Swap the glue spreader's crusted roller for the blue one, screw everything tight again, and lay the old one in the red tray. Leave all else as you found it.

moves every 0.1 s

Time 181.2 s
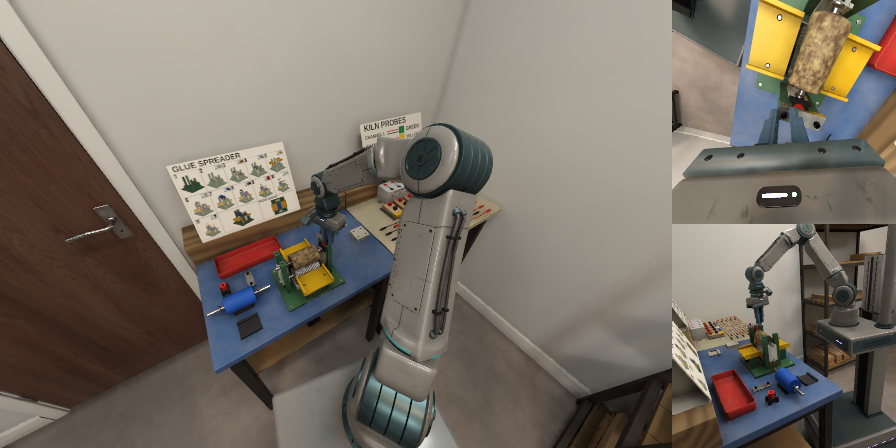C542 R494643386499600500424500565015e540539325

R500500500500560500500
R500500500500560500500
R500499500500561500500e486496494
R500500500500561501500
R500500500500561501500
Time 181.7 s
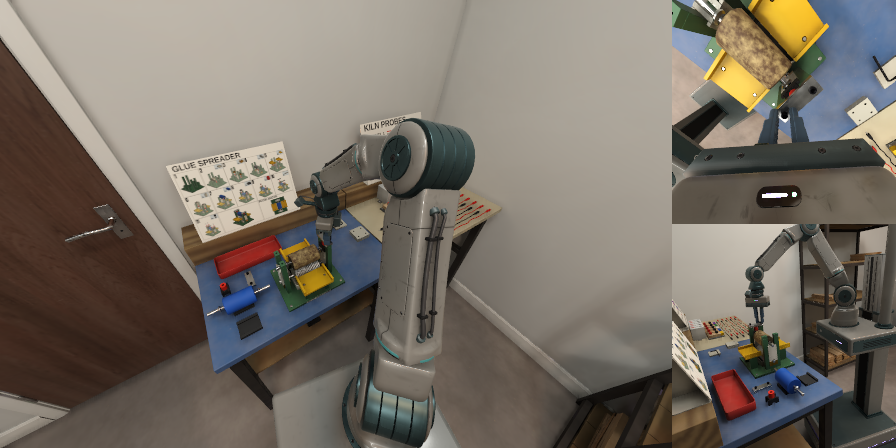C542 R494643386500600500526500597015e532536322

R500500500500561500500
R500500500500560500500
R500500500500560500500
R501499500500561501500
R500500500500561501500
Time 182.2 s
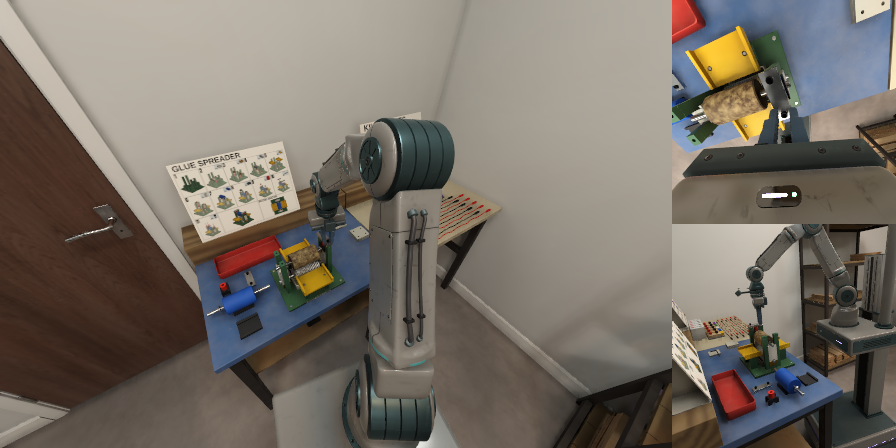C542 R494643386500600500598500518015e524534319

R500500500500560500500
R500500500500560500500
R500500500500561501500e492499497
R500500500500561501500
R500500500500561500500
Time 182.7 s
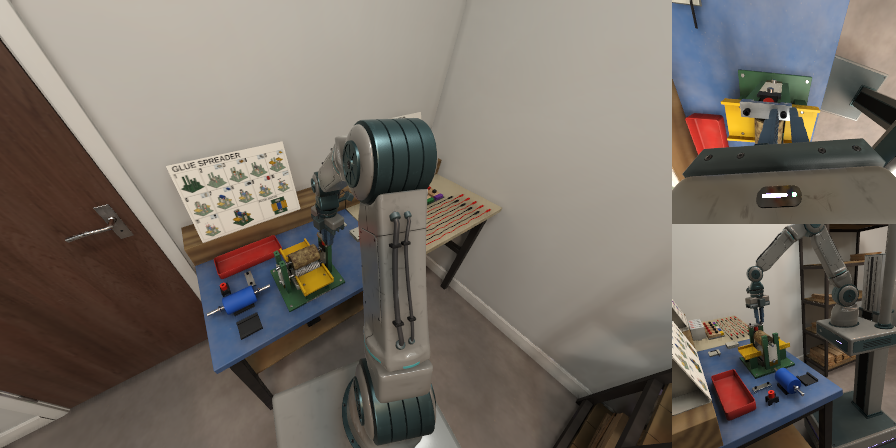C542 R494643386500600500559500419015e518534317

R499500499500561500500
R500500500500560500500
R501500500500560500500
R500500500500561500500
R500500500501553500484
